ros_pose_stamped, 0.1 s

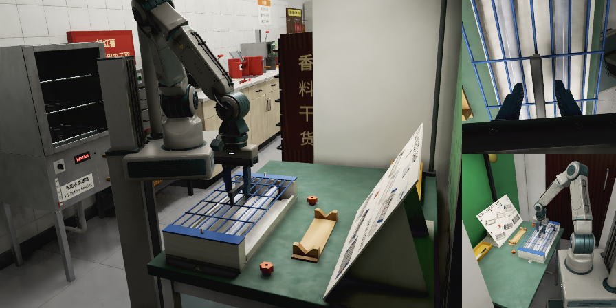R 277 -373 97, -1 -1 -100, -93 36 0, 44. Base. Camera 360 -1363 485, -9 96 -28, 99 8 -7
pose: {position: {x: 0.2765, y: -0.3727, z: 0.0969}, orientation: {x: 0.564, y: -0.826, z: 0.002, w: 0.005}}
gripper: {position: 0.0437}
base: {forward: 0.0000, left: 0.0000, turn_left: 0.000}

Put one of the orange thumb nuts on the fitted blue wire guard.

pose: {position: {x: 0.2920, y: -0.3634, z: 0.1298}, orientation: {x: 0.545, y: -0.838, z: 0.002, w: 0.005}}
gripper: {position: 0.0467}
base: {forward: 0.0000, left: -0.0001, turn_left: 0.000}
